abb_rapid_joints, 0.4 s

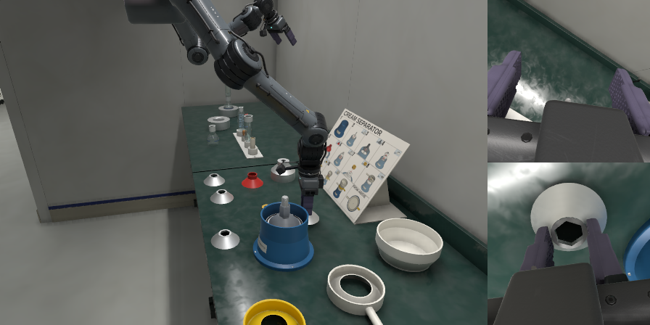R joints 28 37 -57 48 -48 -24 91, 412 -399 49, 0 0 -100, -23 -97 0, 37. L joints 16 22 -13 116 24 -94 14, 574 334 501, 61 25 -75, 40 -92 2, 94. Torso joints 768. Base. Camera 18 -1290 642, 19 89 -41, 98 -21 -2
T_ROB_R: MoveAbsJ [27.8,36.9,-56.6,48.1,-48.1,-23.7,90.6], vmax, fine, tool0;
T_ROB_R: g_MoveTo 37.3;
T_ROB_L: MoveAbsJ [16.4,22.4,-12.5,116.1,24.3,-93.7,14.5], vmax, fine, tool0;
T_ROB_L: g_MoveTo 94.0;
Set_torso [768.2];
Set_base [0.0,0.0,0.0];

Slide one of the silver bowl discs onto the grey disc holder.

T_ROB_R: MoveAbsJ [26.7,41.0,-54.6,56.5,-51.9,-26.3,94.8], vmax, fine, tool0;
T_ROB_R: g_MoveTo 34.5;
Set_base [0.0,-0.1,0.0];
